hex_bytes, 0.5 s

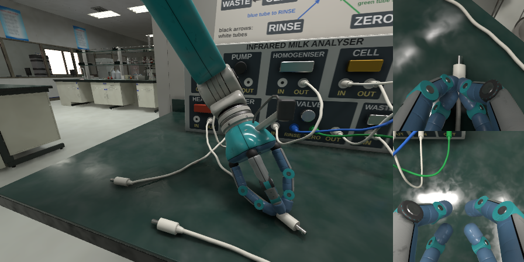R 469 -33 137, 18 82 54, 49 40 -77, 22, tips 0 -18 123, 18 0 123, 0 18 123, -18 0 123. L 117 176 187, 34 71 -62, -38 -50 -78, 1, tips 0 5 123, 6 0 124, 0 -10 122, -10 0 123. Base. Head 19 19. Camera 195, 0 33 95, 100 0 0

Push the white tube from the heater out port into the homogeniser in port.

800800800800800800D228008008008008008008008008008008008008768687278328497C8FFF8007D57DD7AF8007BC80084D7C184F8007CD800800800800800
